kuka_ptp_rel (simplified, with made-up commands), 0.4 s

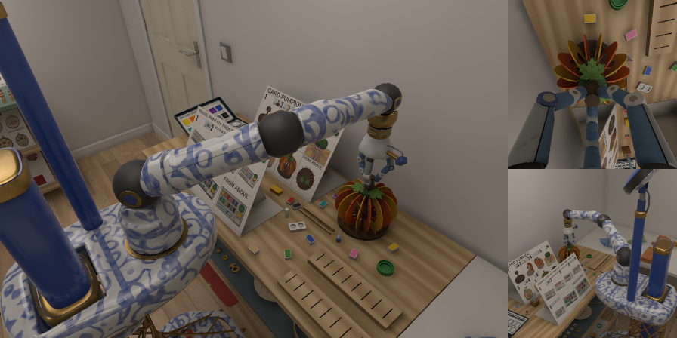R joints 42 68 60 52 -54 82 -137, 642 -206 187, 0 0 -100, -76 65 0, 18, tips 0 -18 146, 15 9 146, -14 8 147. Torso joints 591. Base. Camera -58 -645 821, 45 66 -60, 80 -60 -6

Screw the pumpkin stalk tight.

PTP_REL {A1 0.12, A2 -0.19, A3 -0.36, A4 0.47, A5 0.32, A6 -0.34, A7 2.30}
GRIP(1.9)
SET_thumb({thumb_x 0.0, thumb_y 5.1, thumb_z -2.4})
SET_index({index_x -5.5, index_y -4.0, index_z -4.4})
SET_middle({middle_x 6.5, middle_y -3.8, middle_z -3.8})
